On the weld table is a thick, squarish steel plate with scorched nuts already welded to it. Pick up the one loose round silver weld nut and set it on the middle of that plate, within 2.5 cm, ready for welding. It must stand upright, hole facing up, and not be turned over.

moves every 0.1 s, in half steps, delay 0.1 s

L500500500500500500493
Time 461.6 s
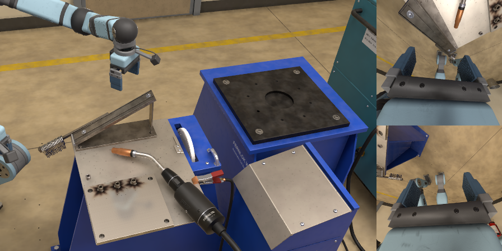C541 R396719448500600500457500410094e310700405 L467727560500600500457500410094e421721639

L495508489497504497500e501494506
L488522470494508491485e503486514
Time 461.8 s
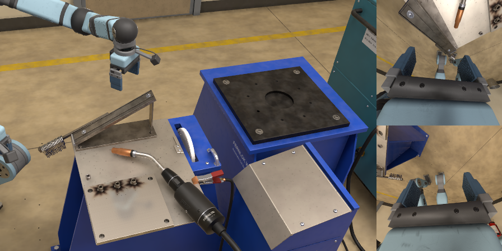C541 R396719448500600500457500410094e310700405 L467727559500600500457500410087e421721639

L479540450491512488500e507480513
L471556433491512488493e503494497
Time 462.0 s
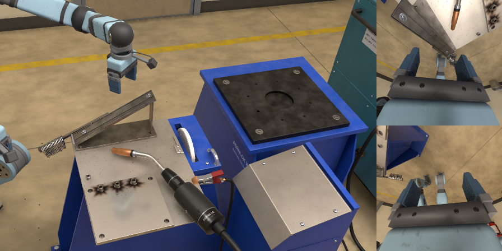C541 R396719448500600500457500410094e310700405 L465730555504600497453499412079e422719640

L464562424491512488500e496518476
L463564421491514488492e491532465
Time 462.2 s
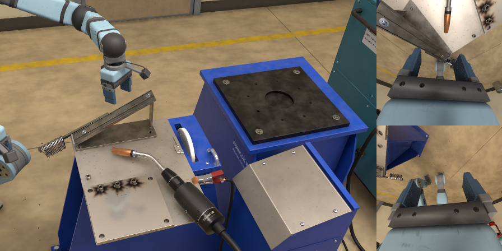C541 R396719448500600500457500410094e310700405 L461739545510599492448499415072e422720639

L463564421491514488500e488536462
L463564421490512486493e486536460
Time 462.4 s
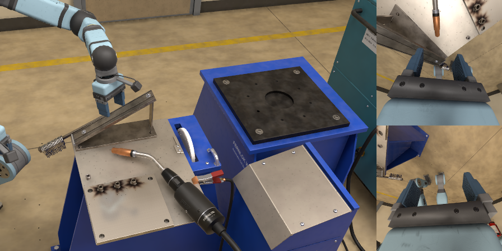C541 R396719448500600500457500410094e310700405 L457746536514598488443498418064e420724634

L463564421490512486500e485534458
L463564421491512488492
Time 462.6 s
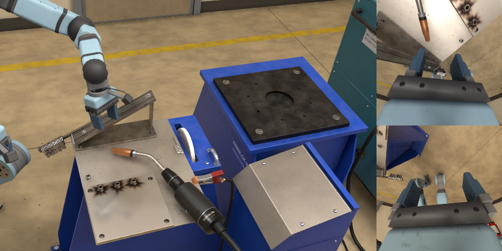C541 R396719448500600500457500410094e310700405 L454751529518597485441499420057e420725632

L466566422491512488500
L467570426491514488493
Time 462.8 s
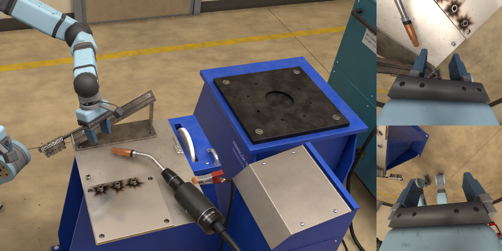C541 R396719448500600500457500410094e310700405 L450758520521596481437499423049e418729627

L472568439488514486500
L478568454488512486500
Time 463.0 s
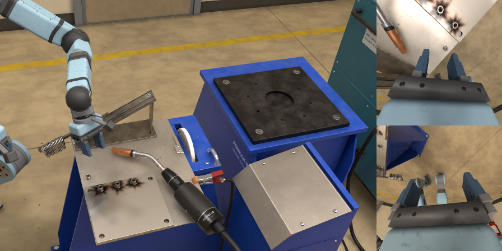C541 R396719448500600500457500410094e310700405 L445768511526593475432499427042e414735620

L486556470493508489500
L495540487497504497500
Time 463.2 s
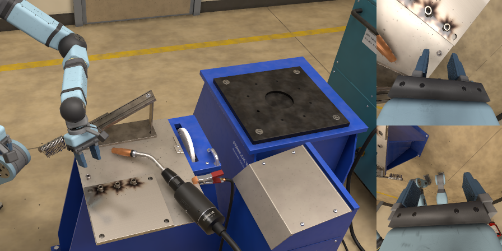C541 R396719448500600500457500410094e310700405 L444773508528592472429500429042e413737620

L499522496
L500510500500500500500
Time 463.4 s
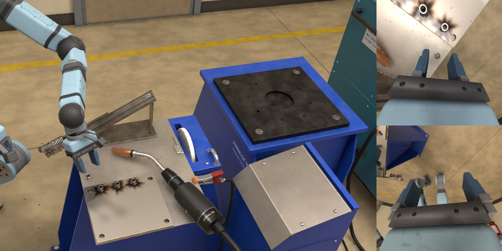C541 R396719448500600500457500410094e310700405 L444777507528591471429500430042e412739619

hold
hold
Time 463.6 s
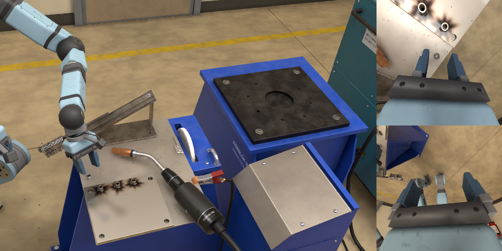C541 R396719448500600500457500410094e310700405 L444777507528591471429500430042e411740618

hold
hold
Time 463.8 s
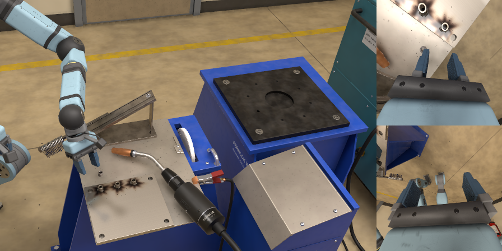C541 R396719448500600500457500410094e310700405 L444777507528591471429500430042e411740618

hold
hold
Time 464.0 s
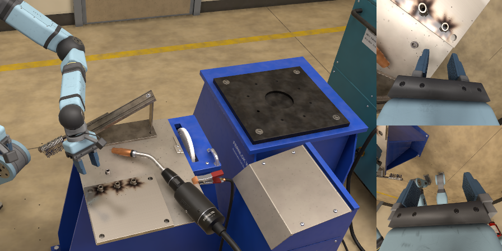C541 R396719448500600500457500410094e310700405 L444777507528591471429500430042e411740618

hold
L517500508500488500500
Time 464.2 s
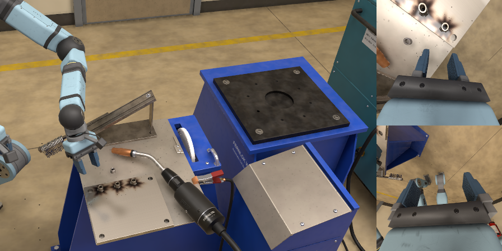C541 R396719448500600500457500410094e310700405 L444777507528591471429500430042e411740618

L534500518500476500500e505494503
L550500526500472500500
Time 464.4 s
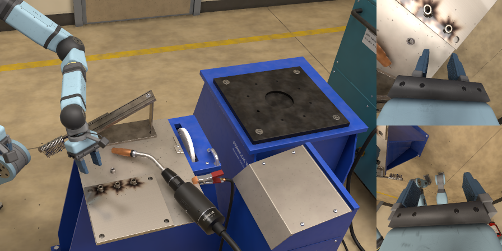C541 R396719448500600500457500410094e310700405 L446778508530591473434500425042e411740618

L561498530500472500500
L559500528500472500500
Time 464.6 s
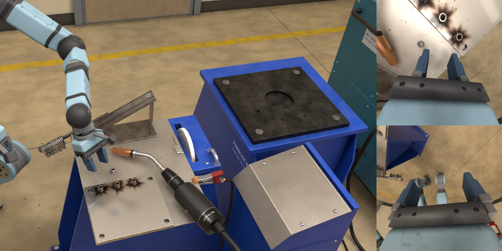C541 R396719448500600500457500410094e310700405 L454777512533591477444500417042e412738619

L550500525500472500500
L535500518500472498500
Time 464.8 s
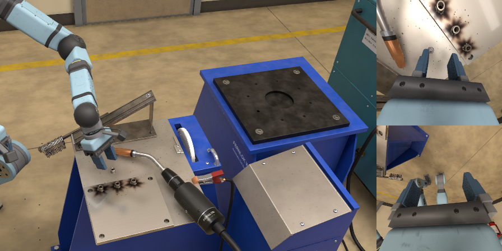C541 R396719448500600500457500410094e310700405 L459778514535592480451500413042e412738619

L522500513500474498500
L510500506500484500500
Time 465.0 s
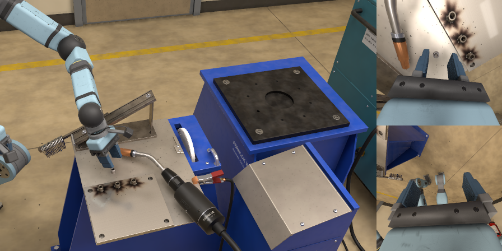C541 R396719448500600500457500410094e310700405 L462777517538591485463500407042e412738618

hold
hold
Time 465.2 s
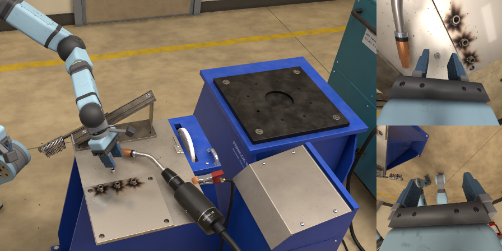C541 R396719448500600500457500410094e310700405 L463777517538591486465500406042e412738618

hold
L502518500
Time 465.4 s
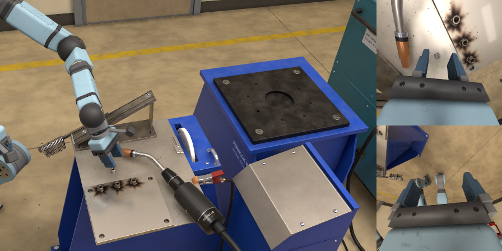C541 R396719448500600500457500410094e310700405 L463777517538591486465500406042e412738618

L502538500
L500544500
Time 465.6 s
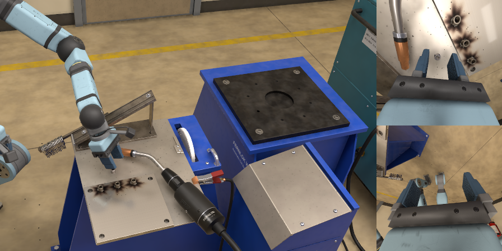C541 R396719448500600500457500410094e310700405 L463780517538591486465500406042e412739618

L500538500
L498528500e498504499
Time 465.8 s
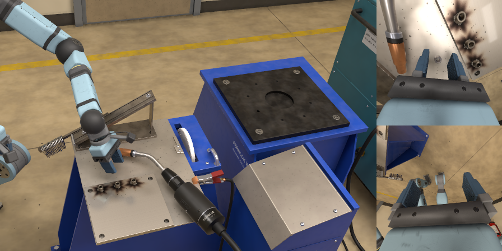C541 R396719448500600500457500410094e310700405 L463786517538591486465500406042e410741617

L498518500
L500508500
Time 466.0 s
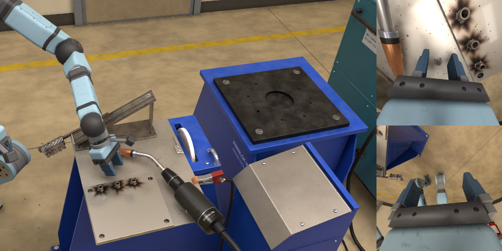C541 R396719448500600500457500410094e310700405 L463788517538591486465500406042e410741617

L500502500
hold
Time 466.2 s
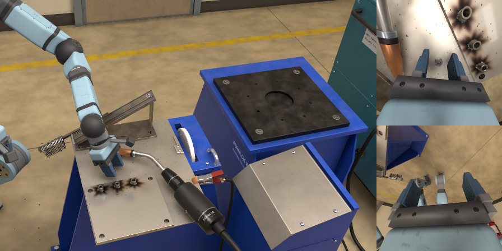C541 R396719448500600500457500410094e310700405 L463788517538591486465500406042e410741617

L500500500500500500460
L500500500500500500460
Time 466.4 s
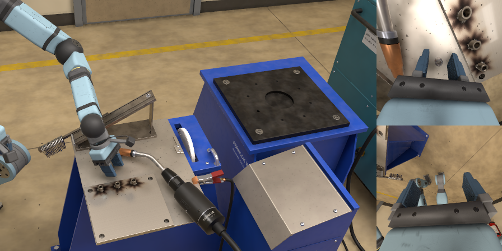C541 R396719448500600500457500410094e310700405 L463788517538591486465500406042e410741617

L500500500500500500460
L500500500500500500466
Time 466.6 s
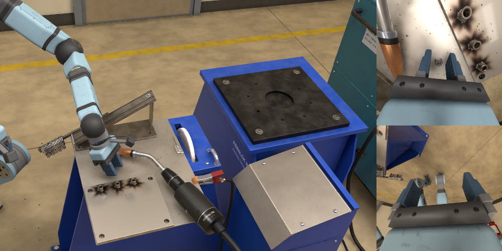C541 R396719448500600500457500410094e310700405 L463788517538591486465500406023e410741617

hold
hold
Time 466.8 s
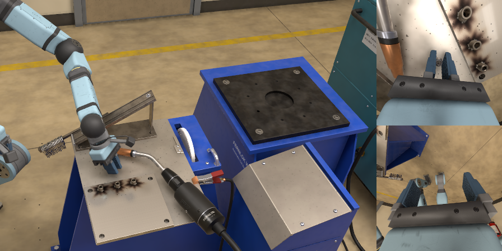C541 R396719448500600500457500410094e310700405 L463788517538591486465500406016e410741617

L500498500
L500488500
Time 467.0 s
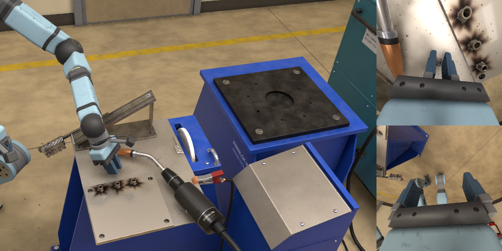C541 R396719448500600500457500410094e310700405 L463788517538591486465500406016e410741617

L500474500
L501458498
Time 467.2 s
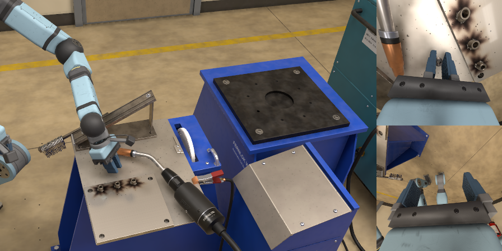C541 R396719448500600500457500410094e310700405 L463786517538591485465500406016e411741617

L503450495
L504458493
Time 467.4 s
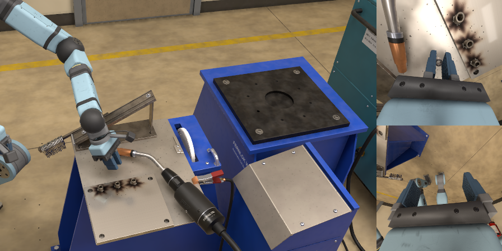C541 R396719448500600500457500410094e310700405 L463780516538591485465500406016e412739617

L504474491
L502488493
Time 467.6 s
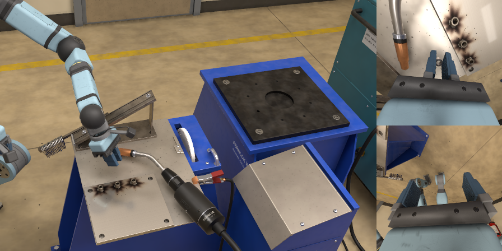C541 R396719448500600500457500410094e310700405 L464777516538591486465500406016e412738617

hold
hold
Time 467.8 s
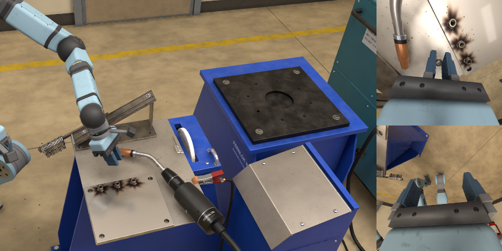C541 R396719448500600500457500410094e310700405 L464776515538591486465500406016e413737616

L508498482500502500500
L516494459500504500500
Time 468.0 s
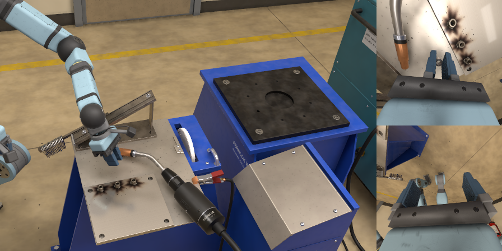C541 R396719448500600500457500410094e310700405 L464776515538591486465500406016e413737616

L525492438500506500500
L534492421500506500500
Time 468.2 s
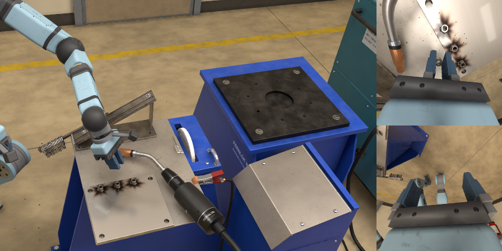C541 R396719448500600500457500410094e310700405 L467776507537592485462500407016e413735607

L538494414500506498500e495460398
L537498412500506498500e487454394
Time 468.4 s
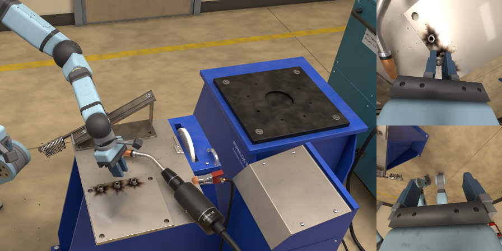C541 R396719448500600500457500410094e310700405 L470775500537592484461500408016e412733601

L534506415500506498500
L532516422500506500500
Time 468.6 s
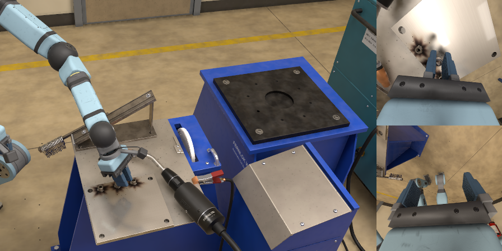C541 R396719448500600500457500410094e310700405 L475775490537592483459500409016e411728589

L523530445
L512540468500504498500
